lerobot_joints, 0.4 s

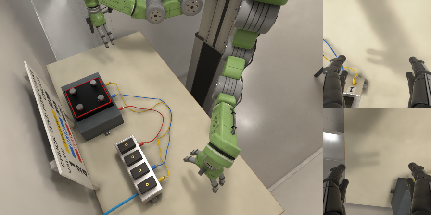R joints 36 -31 95 53 108 161 -18, 378 -415 187, 0 0 -100, 0 100 0, 126, tips 18 -74 147, 18 74 147, -18 74 147, -18 -74 147. L joints 30 0 61 57 107 163 -12, 468 426 150, -1 0 -100, -2 100 0, 126, tips 19 75 147, 18 -74 147, -18 -74 147, -18 74 147. Torso joints 779. Base. Camera 700 440 895, -34 -38 -86, -76 65 1
{"right_j1.pos": 36.5, "right_j2.pos": -31.3, "right_j3.pos": 95.3, "right_j4.pos": 53.4, "right_j5.pos": 108.4, "right_j6.pos": 161.2, "right_j7.pos": -18.1, "right_grip.pos": 100, "right_thumb_x.pos": 18.4, "right_thumb_y.pos": -73.8, "right_thumb_z.pos": 146.7, "right_index_x.pos": 18.4, "right_index_y.pos": 73.6, "right_index_z.pos": 146.7, "right_middle_x.pos": -18.4, "right_middle_y.pos": 73.6, "right_middle_z.pos": 146.7, "right_ring_x.pos": -18.4, "right_ring_y.pos": -73.6, "right_ring_z.pos": 146.7, "left_j1.pos": 30.4, "left_j2.pos": -0.5, "left_j3.pos": 60.8, "left_j4.pos": 56.9, "left_j5.pos": 106.7, "left_j6.pos": 162.6, "left_j7.pos": -12.3, "left_grip.pos": 100, "left_thumb_x.pos": 18.8, "left_thumb_y.pos": 74.6, "left_thumb_z.pos": 146.8, "left_index_x.pos": 18.4, "left_index_y.pos": -73.7, "left_index_z.pos": 146.8, "left_middle_x.pos": -18.4, "left_middle_y.pos": -73.8, "left_middle_z.pos": 146.9, "left_ring_x.pos": -18.4, "left_ring_y.pos": 74.4, "left_ring_z.pos": 146.8, "t1.pos": 779.0, "forward.pos": 0.0, "left.pos": 0.0, "turn_left.pos": 0.0}

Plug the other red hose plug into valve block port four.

{"right_j1.pos": 36.4, "right_j2.pos": -31.3, "right_j3.pos": 95.3, "right_j4.pos": 53.4, "right_j5.pos": 108.4, "right_j6.pos": 161.2, "right_j7.pos": -18.1, "right_grip.pos": 100, "right_thumb_x.pos": 18.4, "right_thumb_y.pos": -73.8, "right_thumb_z.pos": 146.7, "right_index_x.pos": 18.4, "right_index_y.pos": 73.6, "right_index_z.pos": 146.7, "right_middle_x.pos": -18.4, "right_middle_y.pos": 73.6, "right_middle_z.pos": 146.7, "right_ring_x.pos": -18.4, "right_ring_y.pos": -73.6, "right_ring_z.pos": 146.7, "left_j1.pos": 31.4, "left_j2.pos": 0.4, "left_j3.pos": 59.4, "left_j4.pos": 57.8, "left_j5.pos": 107.4, "left_j6.pos": 161.7, "left_j7.pos": -11.8, "left_grip.pos": 100, "left_thumb_x.pos": 18.8, "left_thumb_y.pos": 74.7, "left_thumb_z.pos": 146.1, "left_index_x.pos": 18.4, "left_index_y.pos": -74.1, "left_index_z.pos": 147.0, "left_middle_x.pos": -18.4, "left_middle_y.pos": -74.1, "left_middle_z.pos": 147.0, "left_ring_x.pos": -18.4, "left_ring_y.pos": 74.3, "left_ring_z.pos": 146.9, "t1.pos": 779.0, "forward.pos": 0.0, "left.pos": -0.1, "turn_left.pos": 0.0}
